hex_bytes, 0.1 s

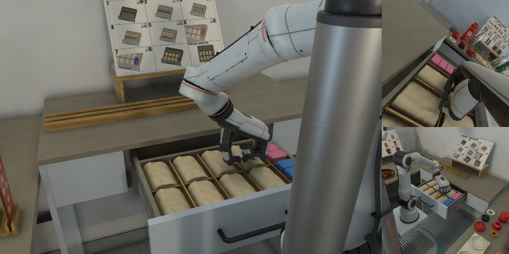R 138 499 769, 0 100 -1, 94 0 34, 0, tips 25 54 154, 26 79 156, 9 61 104, -14 57 93, -30 56 84. Base. Camera 583, -1 44 90, 100 1 0

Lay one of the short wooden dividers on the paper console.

7FD805816800800800FFF800800800800800800800800800800800800800800800800800800
